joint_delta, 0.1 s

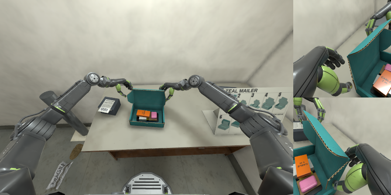R joints 61 39 -61 80 92 -52 -2, 572 -109 977, -15 40 -90, 81 57 12, 50, tips 15 14 125, 21 79 125, 4 79 125, -13 79 121, -28 81 110. L joints 56 38 -50 79 92 -54 -9, 588 125 1000, -8 -46 -89, -80 56 -22, 49, tips 15 -15 125, 21 -79 125, 4 -78 125, -13 -79 121, -28 -81 109. Torso joints 479. Base. Head 0 46. Camera 105 0 1449, 69 0 -72, 0 -100 0

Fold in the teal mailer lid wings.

R499500500501499501501499t501501499i500500499 L547427484371536416424501t500500500i501500500m500501500 B500500500 E501500
